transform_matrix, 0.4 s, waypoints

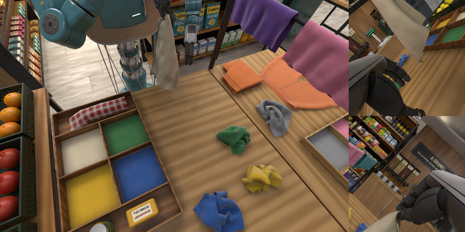R 472 49 1182, 64 11 -76, 75 13 65, 0, tips 11 40 125, 21 48 125, 4 51 126. L 373 200 913, 26 -12 -96, -87 40 -29, 60, tips 15 -9 124, 21 -84 125, 4 -84 125. Base. Camera 891 -125 1379, -47 25 -85, 42 91 4
right matrix: -0.176 0.752 0.635 0.472 0.984 0.134 0.114 0.049 0.001 0.646 -0.764 1.182; gripper: 0.000; thumb: 0.011 0.040 0.125; index: 0.021 0.048 0.125; middle: 0.004 0.051 0.126
left matrix: -0.418 -0.869 0.264 0.373 -0.908 0.400 -0.123 0.200 0.001 -0.291 -0.957 0.913; gripper: 0.060; thumb: 0.015 -0.009 0.124; index: 0.021 -0.084 0.125; middle: 0.004 -0.084 0.125
base: 0.000 0.000 0.000

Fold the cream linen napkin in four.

right matrix: -0.176 0.752 0.636 0.472 0.984 0.134 0.114 0.049 0.001 0.646 -0.763 1.182; thumb: 0.017 0.064 0.116; index: 0.019 0.034 0.118; middle: 0.005 0.043 0.122
left matrix: -0.417 -0.870 0.263 0.373 -0.909 0.398 -0.124 0.200 0.003 -0.291 -0.957 0.913
